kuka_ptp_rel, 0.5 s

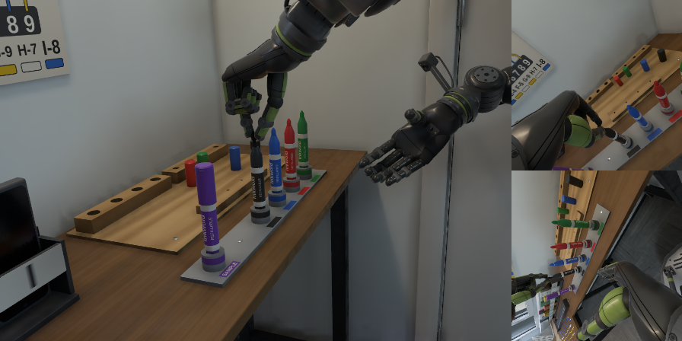R joints -22 11 -36 111 49 -38 77, 232 114 843, -6 100 8, 61 10 -79, 96, tips 15 -12 123, 21 106 124, 4 106 125, -13 107 122, -28 104 102. L joints -20 65 -16 141 4 -71 73, 335 307 890, 13 5 -99, -96 -22 -14, 0, tips 15 -38 124, 16 -56 126, 7 -44 68, -10 -41 60, -22 -40 55. Torso joints 477. Camera -161 775 1045, 70 -65 -30, -70 -71 -6

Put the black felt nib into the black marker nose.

L: PTP_REL {A1 -0.33, A2 -0.49, A3 -0.37, A4 -0.53, A5 -0.85, A6 0.53, A7 0.01}
L: GRIP(0.2)
